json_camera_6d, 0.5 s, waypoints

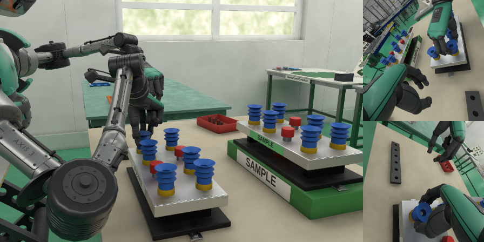R -104 42 856, 0 97 26, 28 -25 93, 36, tips 14 19 124, 24 70 125, 7 71 125, -10 43 56, -22 42 51. L -105 -55 1017, 4 98 21, -74 -11 66, 24, tips 15 -27 124, 24 -66 125, 6 -66 125, -10 -40 66, -22 -39 59. Base. Camera 373, 0 -97 -26
{"right": {"position": [-0.104, 0.042, 0.856], "rotation": [-0.960, -0.070, 0.271, 0.280, -0.249, 0.927], "gripper": 0.036, "thumb": [0.014, 0.019, 0.124], "index": [0.024, 0.070, 0.125], "middle": [0.007, 0.071, 0.125], "ring": [-0.010, 0.043, 0.056], "little": [-0.022, 0.042, 0.051]}, "left": {"position": [-0.105, -0.055, 1.017], "rotation": [-0.673, 0.186, -0.716, -0.739, -0.112, 0.665], "gripper": 0.024, "thumb": [0.015, -0.027, 0.124], "index": [0.024, -0.066, 0.125], "middle": [0.006, -0.066, 0.125], "ring": [-0.010, -0.040, 0.066], "little": [-0.022, -0.039, 0.059]}, "base": [0.000, 0.000, 0.000]}

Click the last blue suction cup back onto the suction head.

{"right": {"position": [-0.100, 0.014, 0.842], "rotation": [-0.956, -0.072, 0.284, 0.293, -0.244, 0.925], "gripper": 0.057, "thumb": [0.015, 0.011, 0.124], "index": [0.024, 0.082, 0.125], "middle": [0.007, 0.083, 0.125], "ring": [-0.010, 0.041, 0.063], "little": [-0.021, 0.039, 0.058]}, "left": {"position": [-0.106, -0.055, 1.017], "rotation": [-0.673, 0.186, -0.716, -0.739, -0.112, 0.665], "gripper": 0.024, "thumb": [0.015, -0.027, 0.124], "index": [0.024, -0.066, 0.126], "middle": [0.006, -0.066, 0.125], "ring": [-0.010, -0.040, 0.066], "little": [-0.022, -0.039, 0.059]}, "base": [0.000, 0.000, 0.000]}
